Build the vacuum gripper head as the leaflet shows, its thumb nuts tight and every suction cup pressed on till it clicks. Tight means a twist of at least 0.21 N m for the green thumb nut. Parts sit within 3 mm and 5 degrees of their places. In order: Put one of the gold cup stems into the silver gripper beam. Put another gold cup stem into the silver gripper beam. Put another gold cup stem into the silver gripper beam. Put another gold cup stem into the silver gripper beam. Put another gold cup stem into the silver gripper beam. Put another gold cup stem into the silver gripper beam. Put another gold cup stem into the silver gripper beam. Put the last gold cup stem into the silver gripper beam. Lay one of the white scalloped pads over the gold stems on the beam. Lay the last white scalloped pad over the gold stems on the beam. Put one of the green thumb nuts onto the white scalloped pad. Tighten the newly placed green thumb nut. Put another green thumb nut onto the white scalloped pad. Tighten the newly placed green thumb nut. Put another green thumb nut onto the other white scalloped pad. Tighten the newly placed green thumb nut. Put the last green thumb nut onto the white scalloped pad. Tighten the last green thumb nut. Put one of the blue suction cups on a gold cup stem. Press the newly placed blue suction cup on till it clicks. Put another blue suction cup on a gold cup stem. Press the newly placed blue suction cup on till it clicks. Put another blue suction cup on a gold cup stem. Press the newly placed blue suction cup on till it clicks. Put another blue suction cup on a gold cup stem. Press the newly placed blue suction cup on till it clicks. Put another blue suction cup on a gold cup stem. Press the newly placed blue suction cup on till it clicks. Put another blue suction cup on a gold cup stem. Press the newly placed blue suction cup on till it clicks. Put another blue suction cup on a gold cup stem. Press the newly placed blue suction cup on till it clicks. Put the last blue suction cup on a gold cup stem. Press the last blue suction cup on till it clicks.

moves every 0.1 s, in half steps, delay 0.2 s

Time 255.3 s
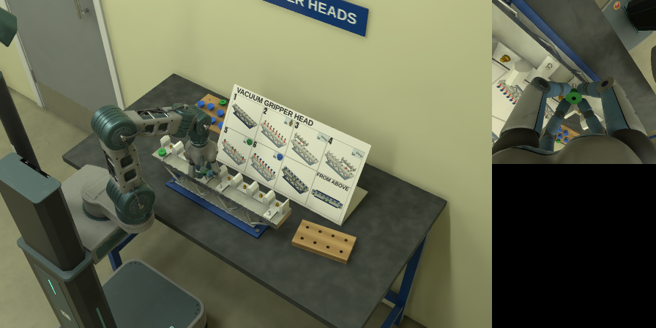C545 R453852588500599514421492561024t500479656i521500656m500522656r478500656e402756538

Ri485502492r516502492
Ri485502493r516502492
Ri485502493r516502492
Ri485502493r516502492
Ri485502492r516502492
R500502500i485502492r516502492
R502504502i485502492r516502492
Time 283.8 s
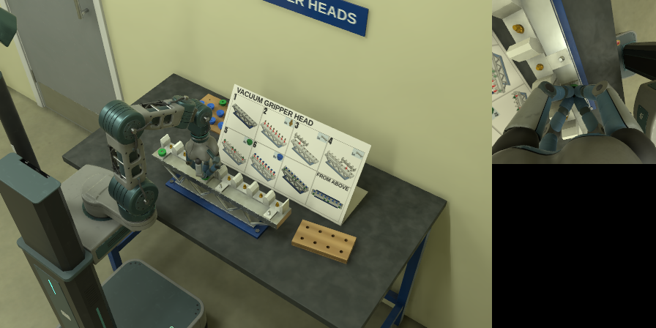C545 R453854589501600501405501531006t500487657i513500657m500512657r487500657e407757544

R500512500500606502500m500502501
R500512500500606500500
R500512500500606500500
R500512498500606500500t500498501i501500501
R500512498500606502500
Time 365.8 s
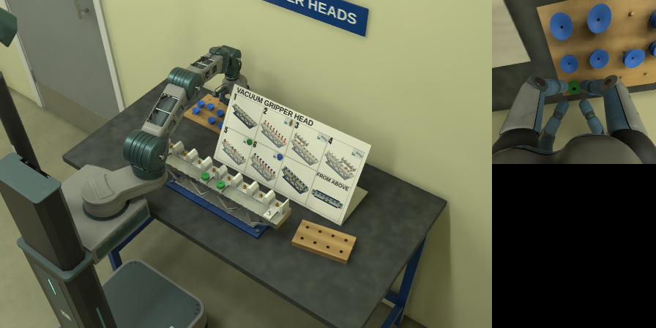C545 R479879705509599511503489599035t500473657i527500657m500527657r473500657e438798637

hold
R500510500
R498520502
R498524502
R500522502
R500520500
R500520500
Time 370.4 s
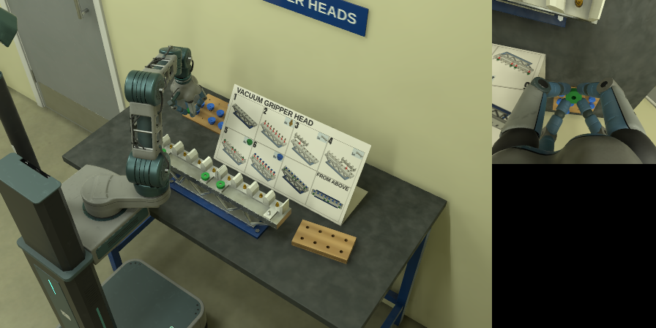C545 R436844657504599515465488593023t500479656i520500657m500521657r478500657e417759581

R489476398498480502500
R510482398498482502500
R529488402498484502500
R548492408498486502500
R561496414498488500500
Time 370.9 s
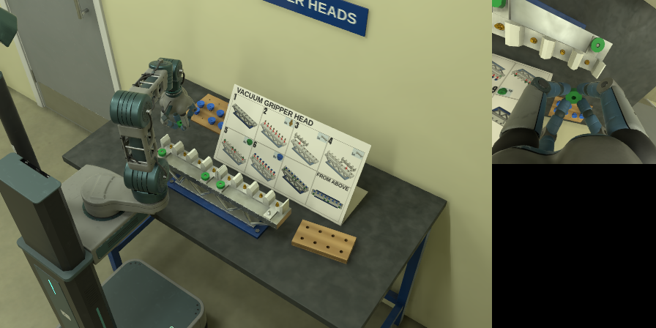C545 R431838632502599515449488585023t500479656i520500657m500521657r478500657e411757555

R570500420498490500500
R574504423498490500500
R576504425498490500500
R574502425500490500500e506496491
R574502425500490500500
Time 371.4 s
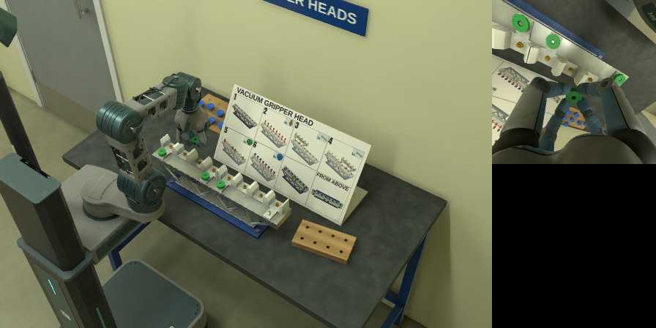C545 R447837609500599514440489579023t500479656i520500657m500521657r478500657e405757544

R574502423500490500500
R576504425498490498500
R576502425498490498500
R576500425498490498500
R578500425500490500500
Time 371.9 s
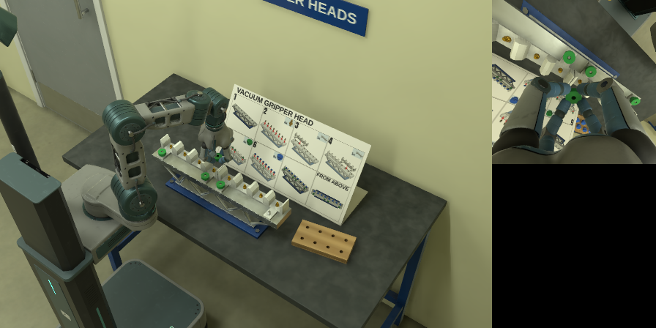C545 R466838589498599514433488573023t500479656i520500656m500521657r478500657e409757543

R576502425500490500500t500510496i484499493r517499492
R576502423498490498500
R574502423498490498500
R573506427500490498500
R571520428500492500500e562530475
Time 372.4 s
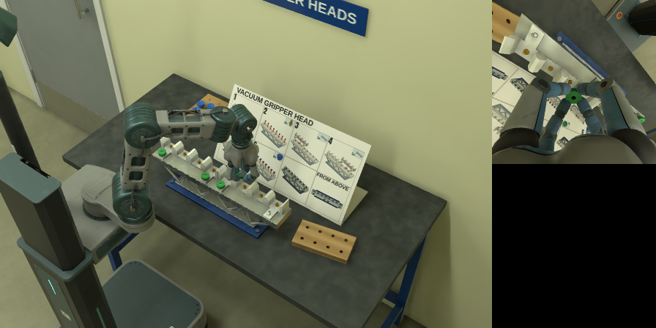C545 R486838569497599514426488566023t500479656i520500657m500521657r479500657e421759541

R564534433498494500500e558534475
R549544446
R534548462
R518546479
R508540491
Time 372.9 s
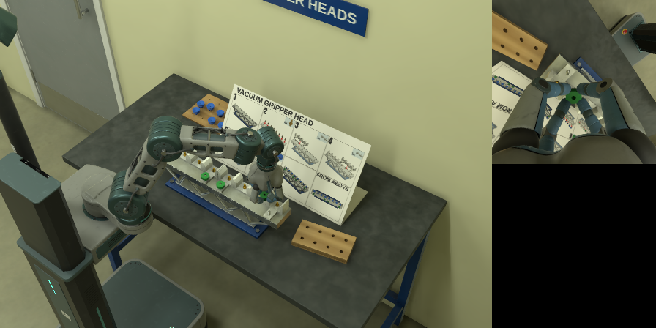C545 R503845551495599513421488561022t500479657i520500657m500521657r479500657e437767536

R500524500
Ri484499492m499484492r517499492
hold
hold
hold
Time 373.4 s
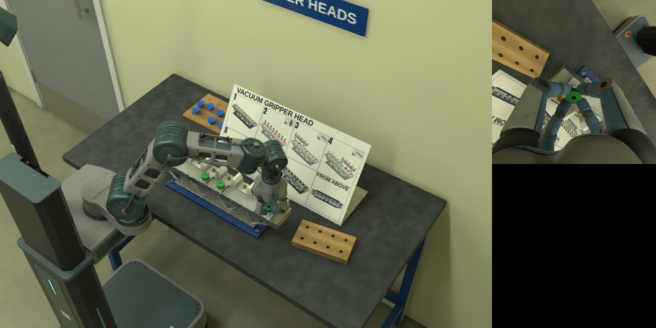C545 R506853548496599513422489561022t500479657i520500657m500521657r479500657e440769535

hold
R502504502
R504508503
R504508503
R502506500
R500506500
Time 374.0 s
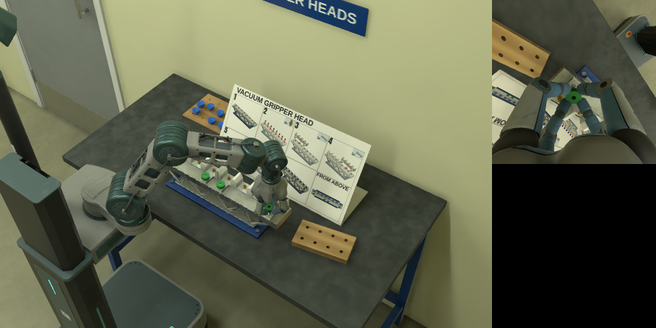C545 R506854548496599513422489561022t500479657i520500657m500521657r479500657e440770535

R498508500
R500508500i484499492m499484492r517499492
R500508500i484499491m499484492r517499491
R500508500i484499491m499484492r517499491
R500508500i484499492m499484492r517499492
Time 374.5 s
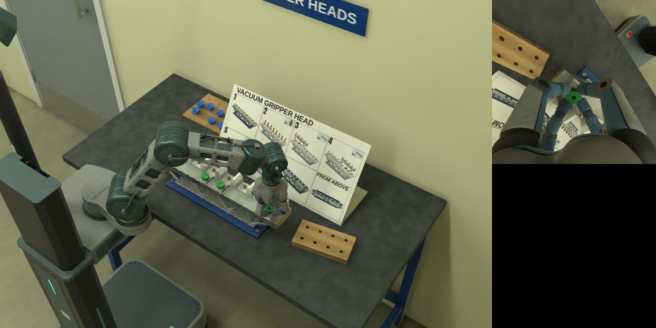C545 R506856548496599513422489561022t500479657i520500657m500521657r479500657e440770535

Ri484499492m499484492r517499492
Ri484499492m499484492r517499492
Ri484499492m499484492r517499492
Ri484499492m499484492r517499491
Ri484499492m499484492r517499491
Ri484499492m499484492r517499491
Ri484499492m499484492r517499492
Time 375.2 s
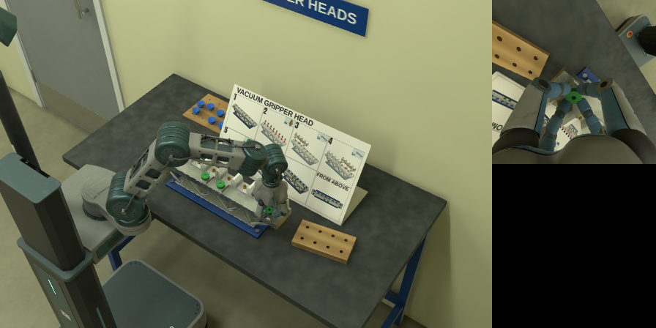C545 R506857548496599513422489561022t500479657i520500657m500521657r479500657e441770535

Ri484499492m499484492r517499492
Ri484499492m499484492r517499492
Ri484499492m499484492r517499491
Ri484499492m499484492r517499491
Ri484499492m499484492r517499491
Ri484499492m499484492r517499492
Ri484499492m499484492r517499492
Ri484499492m499484492r517499492
Ri484499492m499484492r517499491
Ri484499492m499484492r517499491
Rt500505498i492499496m499492496r509499496
Rt500499500i499500500m500501500r500500501
Rt500498500i502500500m500502500r498500500
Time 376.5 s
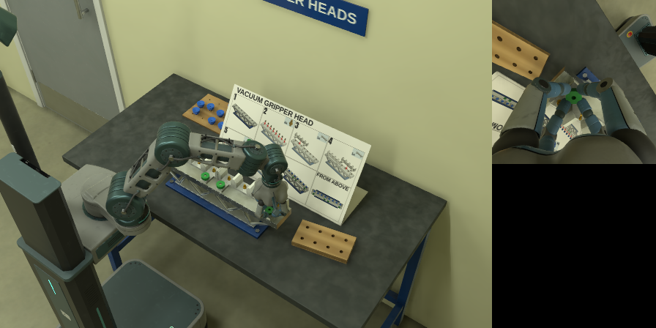C545 R506857548496599513422489561022t500479657i520500657m500521657r479500656e441770535

Rt500497500i503500500m500503500r497500500
R502500500
hold
hold
hold
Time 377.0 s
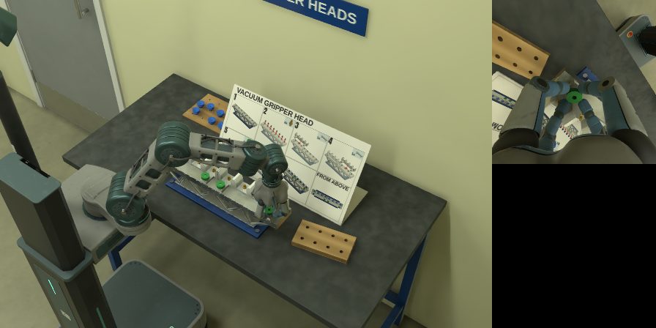C545 R506857548496599513422489561030t500476657i524500657m500525657r475500657e441770535

R498496500
R498490500
R500484500498500500500i501500500
R500480502493500497500t500499500i502500500m500501500
R499480506485500495500t500510501i489500501m500489501r511500501
R497484506481498494500i489500501
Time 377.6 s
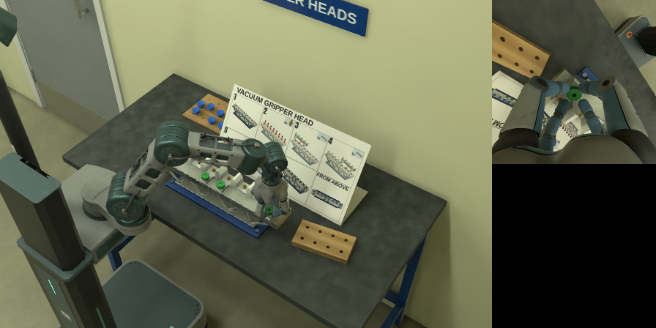C545 R506855548497599512422490561030t500476657i524500657m500525657r475500657e440770535

R497492504482498497500t500508500i492500500m500492500r508500500
R500498502490500498500t500507497i490500495m500489495r511500495
Rt500501499i498500499m500498499r502500499
R500502500t500506498i491500496m500491496r509500496
R500506500t500509495i485500492m500485492r514500492
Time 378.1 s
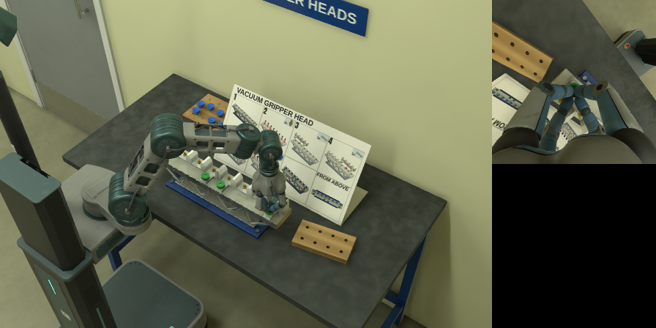C545 R506852549500600500421500561007t500487656i512500656m500513656r488500656e437767540

R500510500t500512494i482500490m500482490r518500490
R498510500t500509495i485500491m500485491r515500491
R498510500t500507496i487500493m500487493r512500493
R500506500500512500500t500506497i488500494m500488494r511500494
R500506500500536500500t500504498i491500496m500491496r508500496
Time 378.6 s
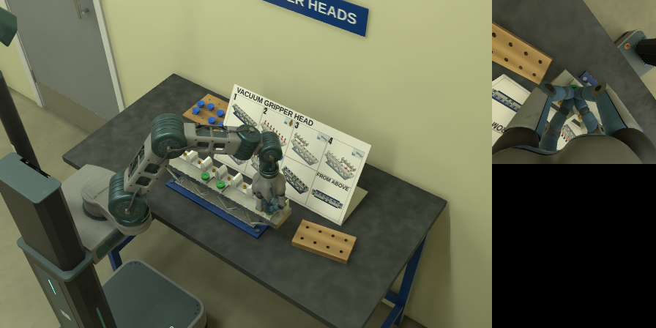C545 R506854549500600500421500561002t500489655i510500655m500510655r490500655e437768540

R500506500500564500500i491500495m500491495
R500506500500588500500
R500508502500602500500i492500496
R500506500500608500500m500492496e502502502
R500506500500608502500
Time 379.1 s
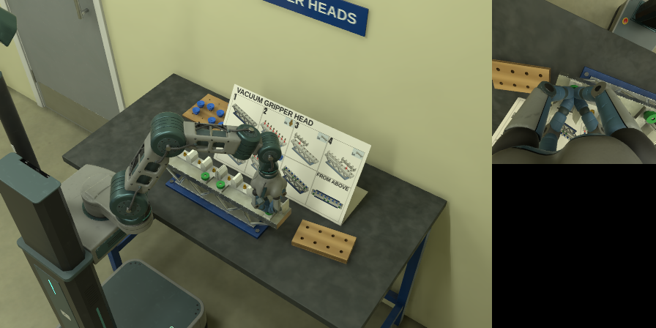C545 R506854548501600500461500592002t500489656i510500655m500510655r490500655e437767541

R500506500500608502500r508500496
R502506502500608500500
R502506500500608500500
R502506500502608500500
R502506500500608500500
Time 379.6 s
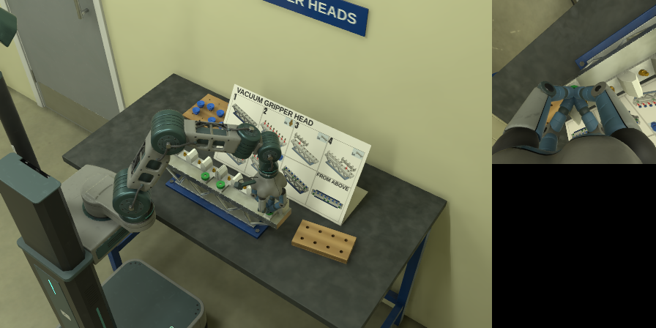C545 R505854549500600500553500585003t500489656i510500656m500511656r490500656e437766543

R502506500500608500500e502498502
R502506500500608500500
R502506500500608500500
R502506500500610500500i492500496
R502506500500610500500
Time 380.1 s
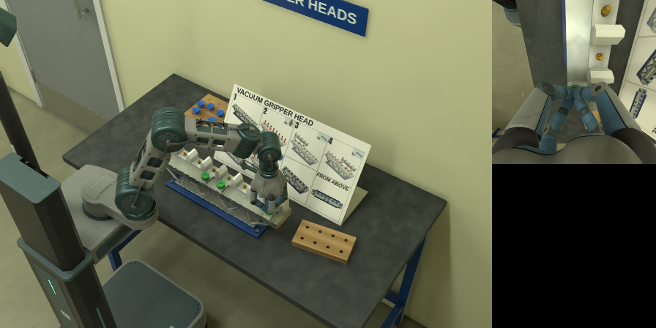C545 R506854549500600500600500504003t500489656i510500656m500511656r490500656e438765544

R500506498500608500500t500504498
R500506498500608500500
R500506498500608500500e501500504
R500506498500608500500e501500504
R500506498500610500500e501498506
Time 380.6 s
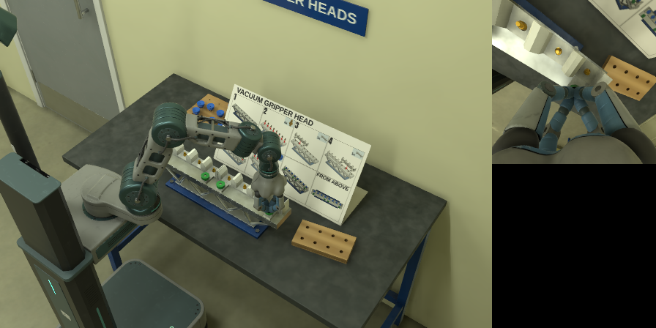C545 R506854549500600500560500420003t500489656i510500656m500511656r490500656e438764547

R500506500500610500500
R500506500500608500500
R500506500500608500500
R500506500500608500500
R500506500500598500500
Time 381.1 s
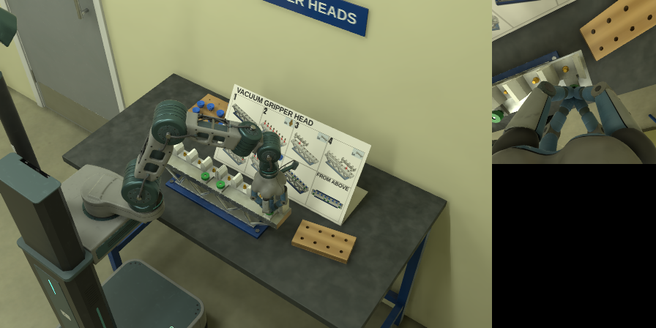C545 R506854549500600500468500405003t500489656i510500656m500511656r490500656e438763549

R500506500500580500500
R500506500500554500500
R500506500500526500500
hold
hold
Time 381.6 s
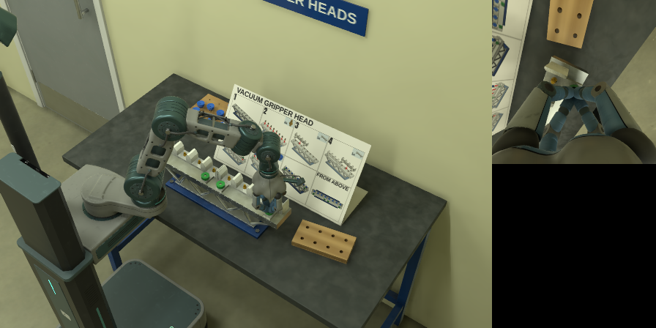C545 R506854549501600500415501447003t500489656i510500656m500511656r490500656e439763552

R500498500
R500492500500496502500
R500490500500476500500e496500491
R500494502500452500500i492500496m500492496e496500487
R498498500500424500500r507500496e499502485
R500502500500404500500
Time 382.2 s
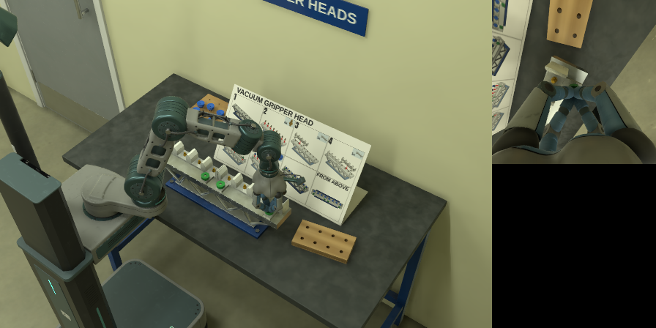C545 R506853549500600500418500443003t500489656i510500656m500511656r490500656e438762552

R500500500500394500500
R500500500500392500500
R500500500500392500500
R500500500500392500500
R500500500500392500500
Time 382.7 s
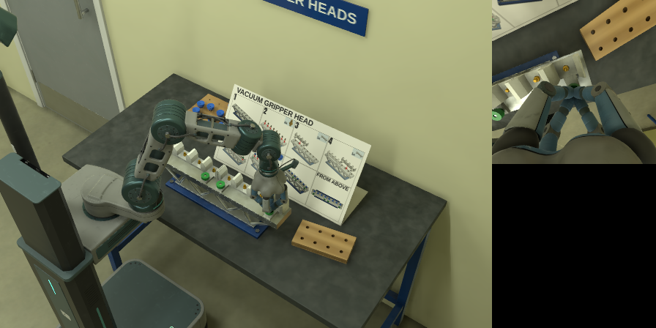C545 R506853549500600500488500401003t500489656i510500656m500511656r490500656e438763549

R500500500500392500500e501506484
R500500500500394502500e501508484
R500500500500394502500
R502500500500392500500
R500500500500392500500
